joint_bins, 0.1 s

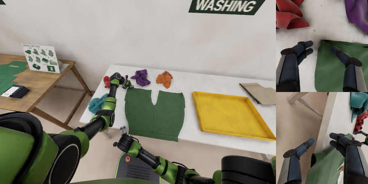R joints -70 -7 112 -6 -100 41, 302 148 9, 66 35 -67, 59 32 74, 40, tips 0 -29 146, 12 28 147, -12 28 147. L joints 5 31 66 42 -82 76, 736 203 33, 38 0 -93, 0 -100 0, 47, tips 0 32 145, 12 -31 147, -12 -31 147. Torso joints 571. Base. Head 8 52. Camera 108 12 790, 61 9 -79, 14 -99 0

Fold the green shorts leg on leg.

128 128 127 128 129 128 82 128 128 128 128 128 128 128 128 128 128 128 128 128 128 128 93 128 128 128 128 128 128 128 128 128 128 128 128 128 128 128
